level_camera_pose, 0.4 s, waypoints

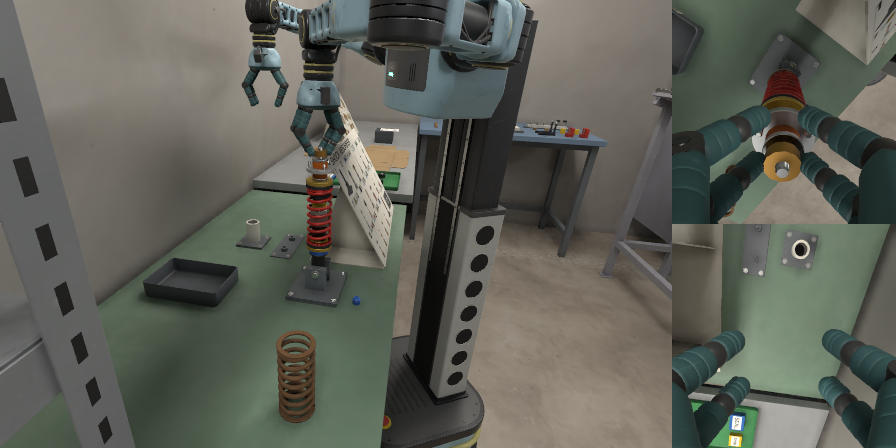R -189 112 1087, 0 100 0, -100 0 2, 50, tips 19 -33 131, 19 33 131, -19 33 131, -19 -33 131. L -34 172 792, 0 100 0, 92 0 38, 17, tips 18 17 131, 19 -16 131, -19 -20 132, -19 18 131. Base. Camera 511, 1 40 92, 100 -3 0
R453528522500600500400500502050t500500500i500500500m500500500r500500500 L492543448500600500592500538017t500500500i500500500m500500500r500500500 B500500500

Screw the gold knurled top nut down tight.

Rt500500499 L496543448501600500588499452017m500520492r500483494
